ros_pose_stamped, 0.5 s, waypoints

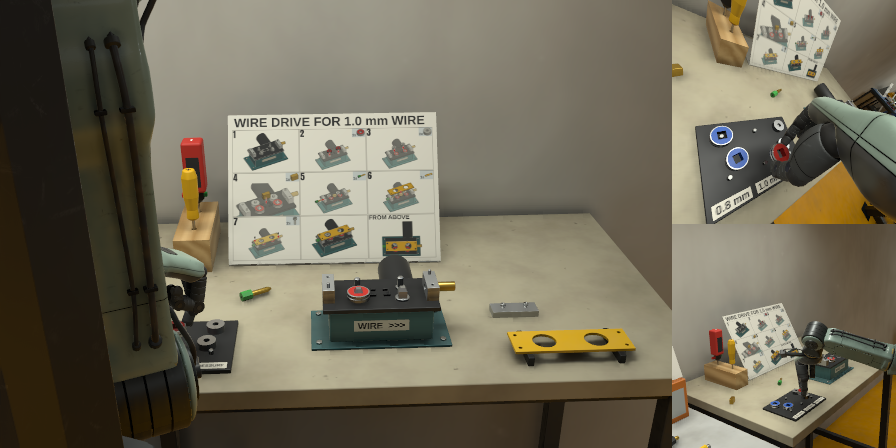R 404 165 67, 0 0 -100, 90 -44 0, 17, tips 19 31 148, 20 83 150, 8 53 77, -14 51 69. Base. Camera -461 -428 699, 85 31 -42, 34 -94 -1
pose: {position: {x: 0.4043, y: 0.1655, z: 0.0669}, orientation: {x: -0.849, y: -0.528, z: -0.001, w: 0.001}}
gripper: {position: 0.0173}
thumb: {thumb_x: 0.0195, thumb_y: 0.0315, thumb_z: 0.1484}
index: {index_x: 0.0199, index_y: 0.0826, index_z: 0.1496}
middle: {middle_x: 0.0084, middle_y: 0.0531, middle_z: 0.0769}
ring: {ring_x: -0.0139, ring_y: 0.0507, ring_z: 0.0690}
base: {forward: 0.0000, left: 0.0000, turn_left: 0.000}

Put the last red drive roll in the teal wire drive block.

pose: {position: {x: 0.4572, y: 0.0783, z: 0.1069}, orientation: {x: -0.847, y: -0.532, z: 0.000, w: 0.000}}
gripper: {position: 0.0024}
thumb: {thumb_x: 0.0204, thumb_y: 0.0414, thumb_z: 0.1464}
index: {index_x: 0.0209, index_y: 0.0740, index_z: 0.1477}
middle: {middle_x: 0.0083, middle_y: 0.0535, middle_z: 0.0765}
ring: {ring_x: -0.0138, ring_y: 0.0510, ring_z: 0.0683}
